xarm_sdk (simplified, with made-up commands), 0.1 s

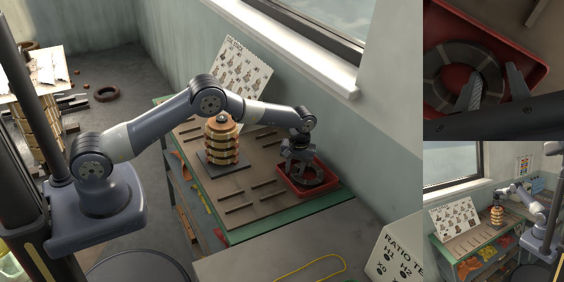R 698 -95 36, 0 0 -100, -72 69 0, 36. Base. Camera 119 -799 881, 28 73 -62, 92 -39 -4
arm.set_servo_cartesian([698.5, -94.8, 36.0, 180.0, 0.0, -133.7])
arm.set_gripper_position(277)
base.move(0.0, 0.0, 0.0)

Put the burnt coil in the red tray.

arm.set_servo_cartesian([698.1, -94.3, 64.0, 180.0, 0.0, -133.7])
